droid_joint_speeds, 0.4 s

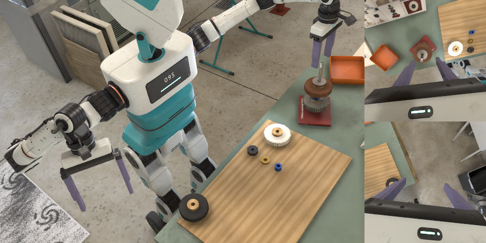R joints 144 81 -100 112 98 -116 54, 367 -443 340, 31 -14 -94, -42 -91 0, 128. L joints 130 58 -112 70 105 -108 10, 475 462 297, 0 -1 -100, 0 -100 1, 71. Torso joints 382. Camera 982 -548 1166, -57 39 -72, 68 72 -15

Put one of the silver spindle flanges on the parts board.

[0.00, 0.00, 0.00, 0.00, 0.00, 0.00, 0.00, 0.00, -0.13, 0.16, 0.00, 0.14, -0.08, 0.15, -0.02, 0.44, 0.000]
